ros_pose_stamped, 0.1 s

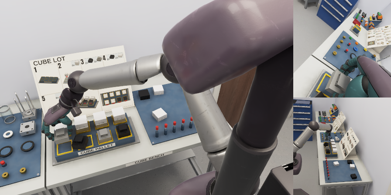R 456 480 926, 0 0 -100, 0 100 0, 44, tips 15 17 124, 24 76 126, 7 76 125, -10 42 56, -22 42 51. Base. Camera -199 336 1602, 72 -22 -65, -31 -95 -2
pose: {position: {x: 0.4562, y: 0.4795, z: 0.9258}, orientation: {x: 0.000, y: -1.000, z: 0.001, w: 0.001}}
gripper: {position: 0.0440}
thumb: {thumb_x: 0.0148, thumb_y: 0.0169, thumb_z: 0.1244}
index: {index_x: 0.0239, index_y: 0.0758, index_z: 0.1255}
middle: {middle_x: 0.0066, middle_y: 0.0762, middle_z: 0.1250}
ring: {ring_x: -0.0100, ring_y: 0.0421, ring_z: 0.0561}
little: {little_x: -0.0217, little_y: 0.0416, little_z: 0.0509}
base: {forward: 0.0000, left: 0.0000, turn_left: 0.000}

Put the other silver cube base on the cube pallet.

pose: {position: {x: 0.4551, y: 0.4862, z: 0.8967}, orientation: {x: 0.000, y: -1.000, z: -0.001, w: 0.000}}
gripper: {position: 0.0293}
thumb: {thumb_x: 0.0175, thumb_y: 0.0485, thumb_z: 0.1160}
index: {index_x: 0.0217, index_y: 0.0590, index_z: 0.1221}
middle: {middle_x: 0.0057, middle_y: 0.0611, middle_z: 0.1207}
ring: {ring_x: -0.0105, ring_y: 0.0417, ring_z: 0.0566}
little: {little_x: -0.0211, little_y: 0.0408, little_z: 0.0515}
base: {forward: -0.0001, left: -0.0002, turn_left: 0.000}
